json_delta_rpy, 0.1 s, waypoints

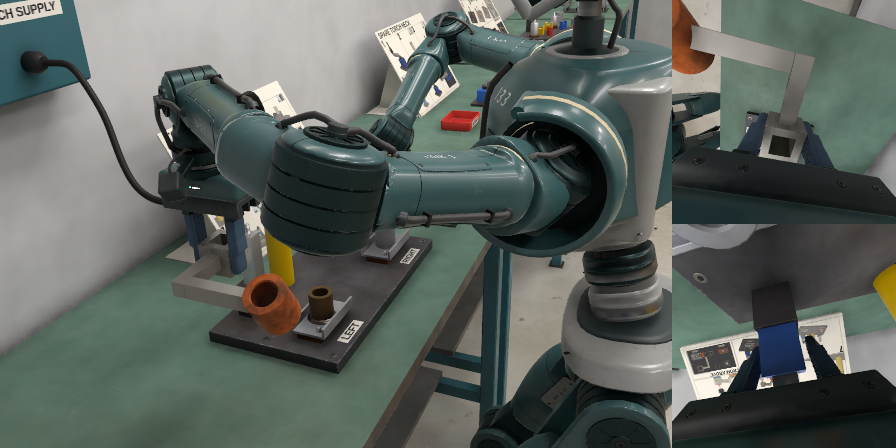R 493 -110 957, 70 -2 -71, 2 100 0, 58. L 411 329 1082, 0 0 -100, 100 -2 0, 45. Base. Camera -48 914 1460, 41 -81 -42, -91 -42 -7

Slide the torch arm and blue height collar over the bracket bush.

{"right": {"position": {"x": -11.2, "y": 0.3, "z": 15.0}, "rotation": {"roll": -0.2, "pitch": -0.5, "yaw": 0.6}, "grip": 0.59}, "left": {"position": {"x": 0.1, "y": 0.0, "z": 1.3}, "rotation": {"roll": 0.1, "pitch": -0.2, "yaw": 0.0}, "grip": 0.32}, "base": {"forward": 0.1, "left": 0.2, "turn_left": 0.0}}
